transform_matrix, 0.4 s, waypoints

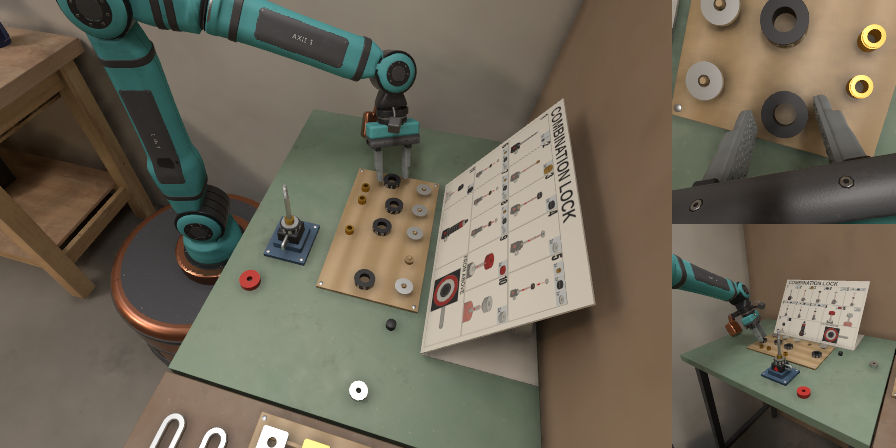R 578 -122 33, 4 -42 -91, -99 -11 0, 50. Camera 406 -769 655, 4 63 -78, 100 -6 0
matrix: 0.102 -0.994 0.044 0.578 -0.902 -0.111 -0.418 -0.122 0.421 0.003 -0.907 0.033; gripper: 0.050

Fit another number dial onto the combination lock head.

matrix: 0.095 -0.994 0.046 0.578 -0.902 -0.105 -0.419 -0.122 0.422 -0.001 -0.907 0.024
